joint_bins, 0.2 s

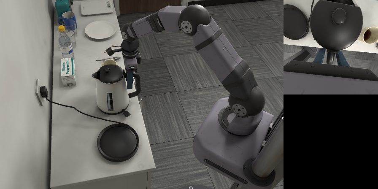R joints 7 43 85 3 51 -51, 554 -46 131, 3 3 -100, 68 -74 -1, 41. Torso joints 855. Camera 41 641 1007, 36 -56 -75, -83 -55 1

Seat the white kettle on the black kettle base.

127 137 125 128 123 129 76 128
